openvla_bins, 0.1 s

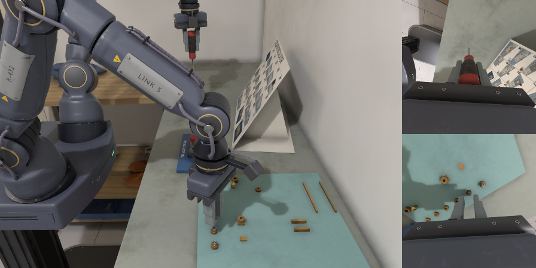R 26 166 625, 4 88 47, -51 42 -75, 19. L -34 -321 1130, 4 88 47, 96 -16 21, 29. Base. Camera 1350, -4 -88 -47

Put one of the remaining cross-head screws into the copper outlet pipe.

128 133 131 128 128 128 44 128 128 128 128 128 128 3 128 128 128
